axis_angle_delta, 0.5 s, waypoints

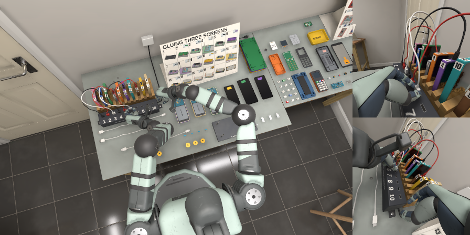R 596 -6 115, -12 13 -99, 74 67 0, 11, tips 13 23 105, 13 56 105, 6 36 63, -8 34 55. L 604 161 83, 81 0 -58, 0 -100 0, 4, tips 14 -27 104, 13 -49 105, 5 -38 53, -8 -36 47. Base. Camera 198 57 1253, 25 -9 -96, -28 -96 2

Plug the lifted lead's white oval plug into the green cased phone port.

right position: 0.0 0.0 0.0; rotation: 0.17 0.45 -0.88 0.8; gripper: 1.1; thumb: 0.0 -0.1 0.0; index: 0.0 0.1 0.0; middle: 0.0 0.0 0.0; ring: 0.0 0.0 0.0
left position: 0.0 0.0 -0.8; rotation: -0.05 0.86 -0.50 0.3; gripper: 0.0; thumb: 0.2 -3.4 -1.8; index: 0.7 3.1 -1.9; middle: 0.0 0.1 0.1; ring: 0.0 0.0 0.0
base: 0.0 0.0 0.0
